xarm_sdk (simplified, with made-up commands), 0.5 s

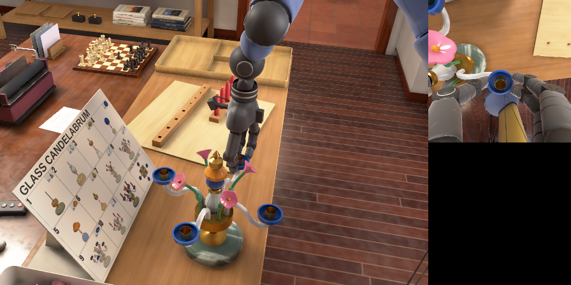R 495 -502 179, 1 0 -100, -77 -64 -1, 47, tips 0 -35 176, 15 35 178, -15 34 178. Base. Camera 961 223 861, -38 -71 -59, -89 46 3
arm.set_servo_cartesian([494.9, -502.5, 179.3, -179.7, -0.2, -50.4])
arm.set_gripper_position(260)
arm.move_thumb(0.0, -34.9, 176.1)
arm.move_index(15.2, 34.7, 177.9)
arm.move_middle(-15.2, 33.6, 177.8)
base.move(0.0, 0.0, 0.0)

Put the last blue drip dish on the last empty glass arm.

arm.set_servo_cartesian([495.1, -502.6, 179.2, -179.7, -0.2, -50.4])
arm.set_gripper_position(308)
arm.move_thumb(0.0, -39.0, 176.5)
arm.move_index(15.2, 38.5, 178.2)
arm.move_middle(-15.2, 38.2, 178.1)
